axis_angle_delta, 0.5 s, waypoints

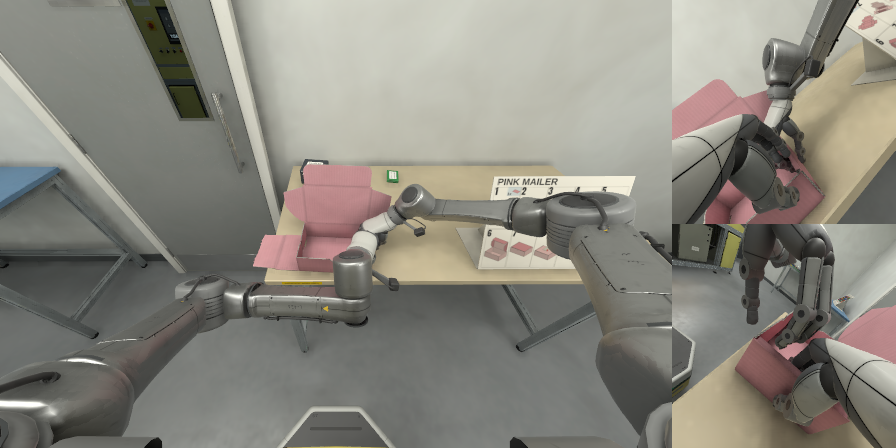R 616 -115 29, -1 6 -100, -7 100 6, 4, tips 17 41 133, 25 62 135, 7 60 132, -11 58 130. L 538 -94 96, 30 -9 -95, -92 25 -31, 44, tips 14 -21 134, 25 -81 135, 6 -81 135, -11 -81 131. Base. Head 0 45. Camera 138 -1 636, 70 0 -71, 0 -100 0

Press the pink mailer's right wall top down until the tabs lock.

right position: 0.0 0.0 0.0; rotation: -0.62 -0.79 -0.04 0.1; gripper: 0.1; thumb: -0.9 2.5 -1.1; index: -0.1 -1.1 -0.4; middle: -0.1 -0.7 -0.3; ring: 0.0 -0.3 -0.1
left position: -0.5 0.6 -1.9; rotation: 0.04 0.01 -1.00 3.7; gripper: 4.3; thumb: 0.0 0.0 0.0; index: 0.0 0.0 0.0; middle: 0.0 0.0 0.0; ring: 0.0 0.0 0.0
base: 0.0 0.0 0.0
